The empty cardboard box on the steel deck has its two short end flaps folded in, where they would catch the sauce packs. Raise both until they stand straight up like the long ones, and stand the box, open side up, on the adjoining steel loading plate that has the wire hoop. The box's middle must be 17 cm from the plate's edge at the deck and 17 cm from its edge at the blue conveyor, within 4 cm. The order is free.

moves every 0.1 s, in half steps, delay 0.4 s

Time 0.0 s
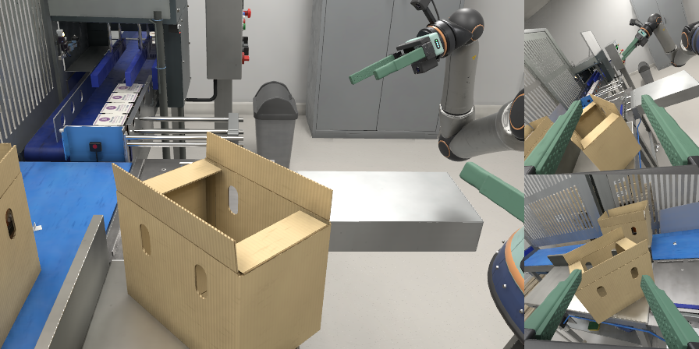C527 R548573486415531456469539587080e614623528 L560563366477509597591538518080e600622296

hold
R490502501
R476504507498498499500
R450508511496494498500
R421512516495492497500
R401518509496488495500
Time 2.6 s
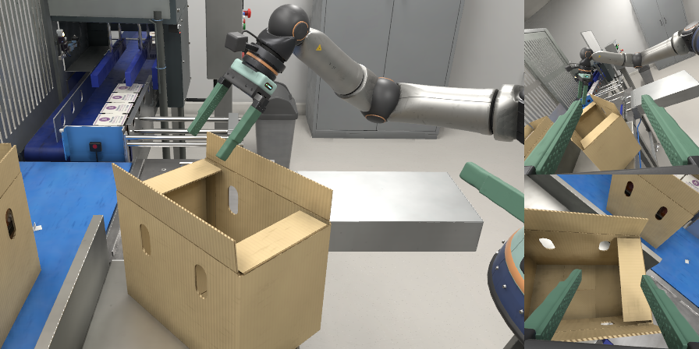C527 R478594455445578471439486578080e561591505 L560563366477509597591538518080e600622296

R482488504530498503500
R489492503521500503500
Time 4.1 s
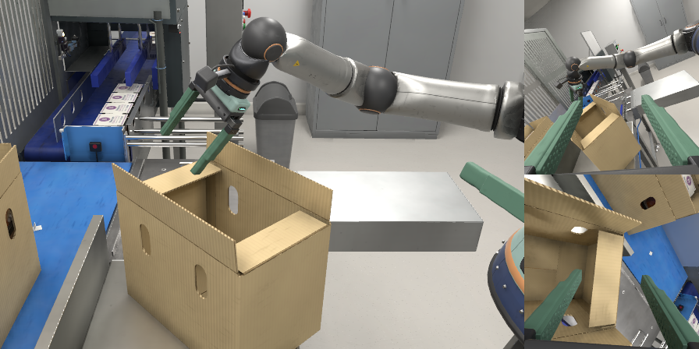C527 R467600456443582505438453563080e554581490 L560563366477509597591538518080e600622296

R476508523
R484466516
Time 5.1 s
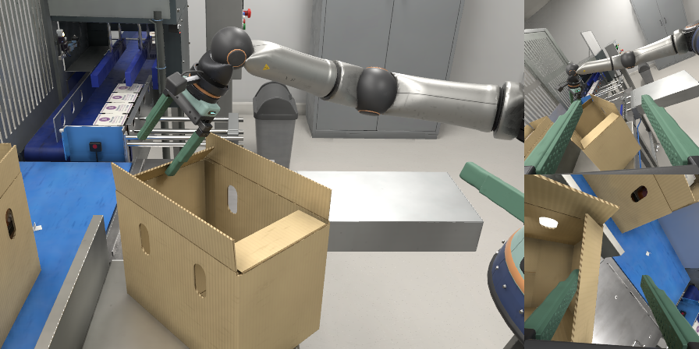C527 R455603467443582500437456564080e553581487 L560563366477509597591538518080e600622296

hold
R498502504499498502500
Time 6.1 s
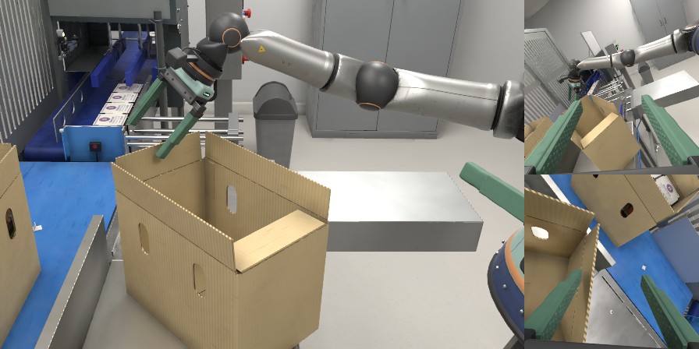C527 R451599470439578485435462566080e554579489 L560563366477509597591538518080e600622296

R570516427477500467500
R570518427479500468500
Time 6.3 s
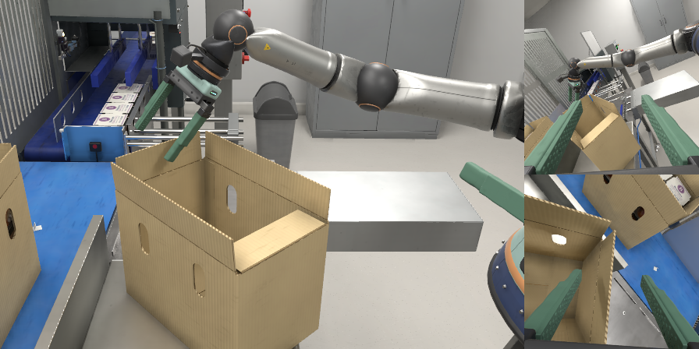C527 R457598464444580480433471568080e554580490 L560563366477509597591538518080e600622296

R569522429482498467500
R568522430482498467500
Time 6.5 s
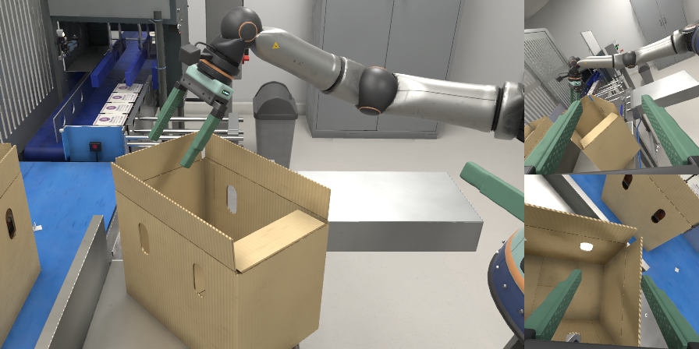C527 R465599456452583472431483570080e554582491 L560562366477509597591538518080e600622296

R567522432480498466500
R567522432480498466500
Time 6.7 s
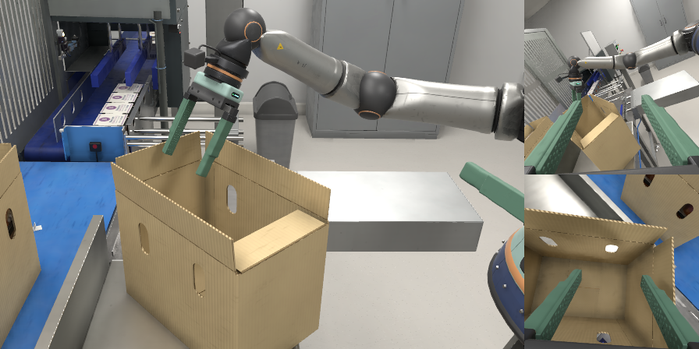C527 R472601448462586465430498571080e554584490 L560563366477509597591538518080e600622296

R566522431482498467500
R566526431482498470500
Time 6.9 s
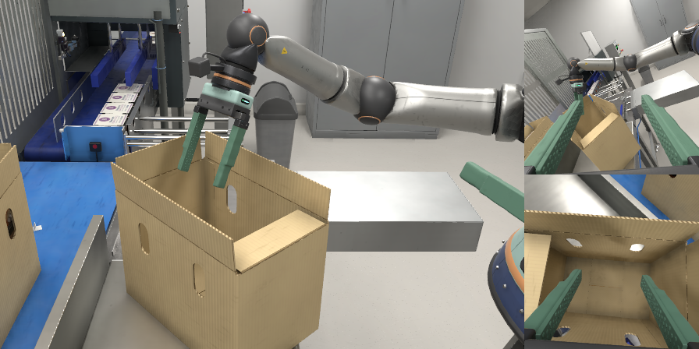C527 R480603441473587460429510570080e553586489 L560563366477509597591538518080e600622296

R562534438487498474500
R554542448490498481500
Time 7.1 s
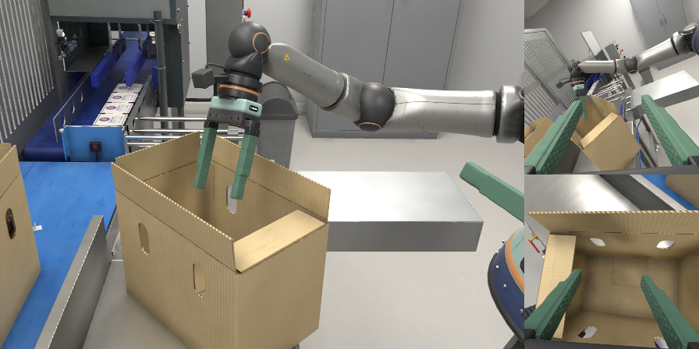C527 R487605433484587453431525568080e553588487 L560563366477509597591538518080e600622296

R543548455495496488500
R533544466498498495500
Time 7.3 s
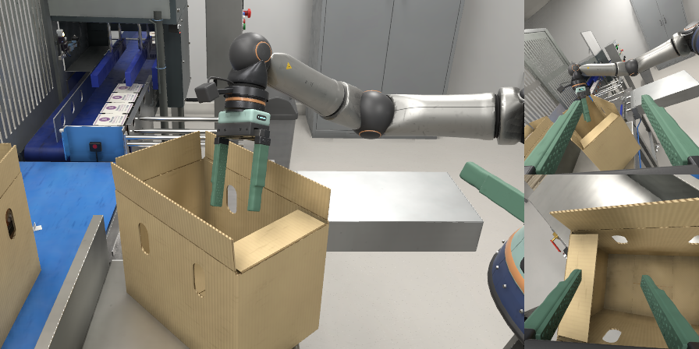C527 R494608426495585447434537566080e553591486 L560563366477509597591538518080e600622296

R524508477500502504500
R515468485500506516496e503508506
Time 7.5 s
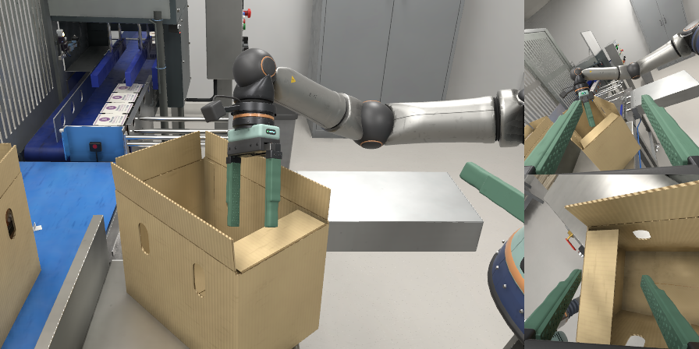C527 R501612420502583444438545564080e553596484 L560563366477509597591538518080e600622296

R510450490504506523500
R511448488506506526489
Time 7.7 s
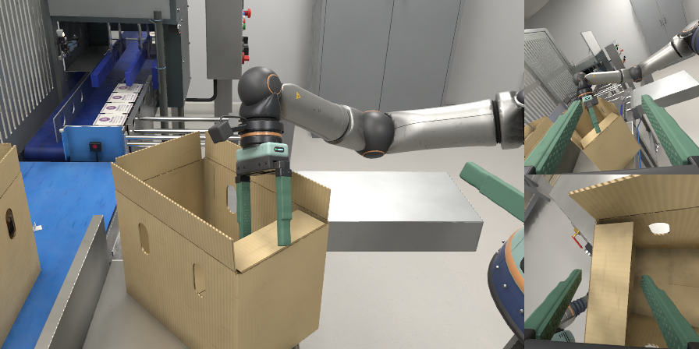C527 R505617415506582443439548563080e554601484 L560563366477509597591538518080e600622296

R513452484510504528500
R517460482511502529494
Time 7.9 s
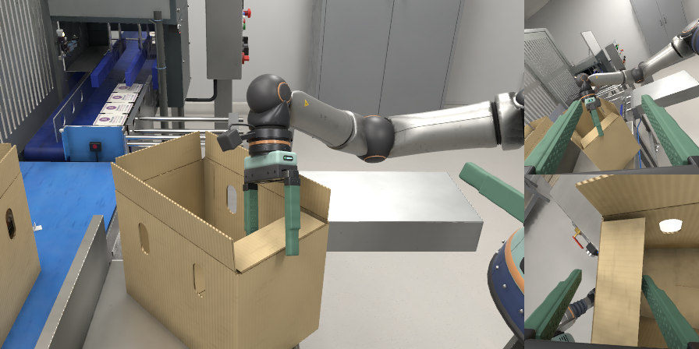C527 R507617413502582443438546564080e555603484 L560563366477509597591538518080e600622296

R521464479514502528500
R520474481517502528496
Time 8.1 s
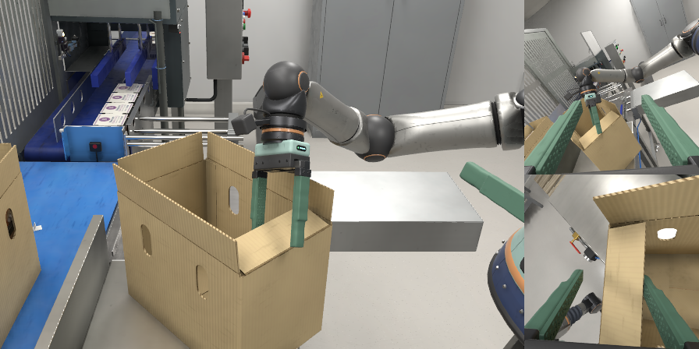C527 R508611412493583444436539566072e555603485 L560563366477509597591538518080e600622296

R514506496516500520500
R507538513513500514495
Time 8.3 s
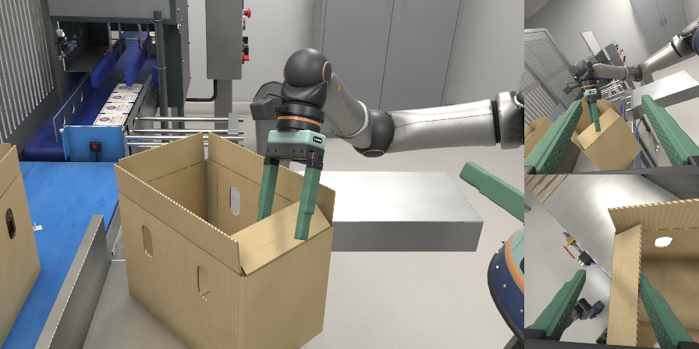C527 R510606410484584448433529568064e555601486 L560563366477509597591538518080e600622296

R504552525509500512500
R507552524508500511494
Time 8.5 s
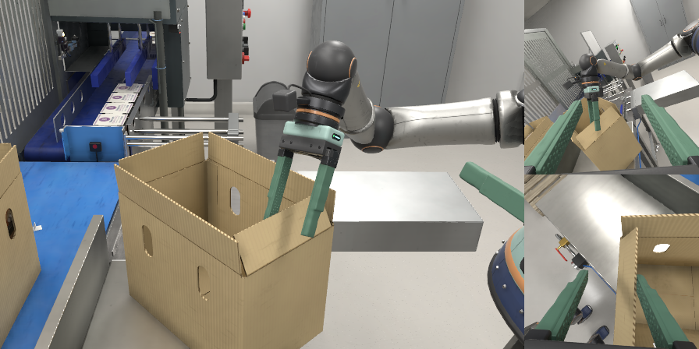C527 R512603408474584453431518570059e554599485 L560563366477509597591538518080e600622296

R513548526506500506500
R516544525504500502496
